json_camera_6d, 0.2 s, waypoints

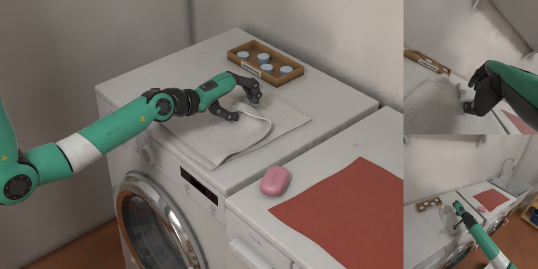R 104 -75 1605, 59 41 69, 65 -75 -11, 46, tips 21 25 153, 30 91 154, 6 91 155. Camera 962, -4 -80 -60
{"arm": {"position": [0.104, -0.075, 1.605], "rotation": [-0.470, -0.519, 0.714, 0.653, -0.749, -0.114], "gripper": 0.046, "thumb": [0.021, 0.025, 0.153], "index": [0.030, 0.091, 0.154], "middle": [0.006, 0.091, 0.155]}}

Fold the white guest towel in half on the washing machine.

{"arm": {"position": [0.113, -0.078, 1.609], "rotation": [-0.470, -0.518, 0.714, 0.652, -0.749, -0.114], "gripper": 0.046, "thumb": [0.021, 0.025, 0.153], "index": [0.030, 0.091, 0.154], "middle": [0.006, 0.091, 0.154]}}
